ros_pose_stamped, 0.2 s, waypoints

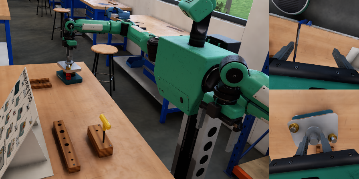R 406 -713 1029, 0 0 -100, -9 100 0, 34. L 333 417 1172, 0 0 -100, 0 100 0, 110. Base. Camera 893 802 1592, -50 -75 -43, -85 51 11
right_pose: {position: {x: 0.4056, y: -0.7130, z: 1.0292}, orientation: {x: 0.047, y: -0.999, z: -0.001, w: 0.002}}
right_gripper: {position: 0.0343}
left_pose: {position: {x: 0.3325, y: 0.4166, z: 1.1724}, orientation: {x: 0.000, y: -1.000, z: -0.001, w: 0.001}}
left_gripper: {position: 0.1100}
base: {forward: 0.0000, left: 0.0000, turn_left: 0.000}

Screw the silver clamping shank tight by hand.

right_pose: {position: {x: 0.4057, y: -0.7130, z: 1.0292}, orientation: {x: 0.064, y: -0.998, z: -0.001, w: 0.003}}
left_pose: {position: {x: 0.3324, y: 0.4167, z: 1.1723}, orientation: {x: 0.000, y: -1.000, z: 0.000, w: 0.001}}
base: {forward: 0.0001, left: 0.0000, turn_left: 0.000}
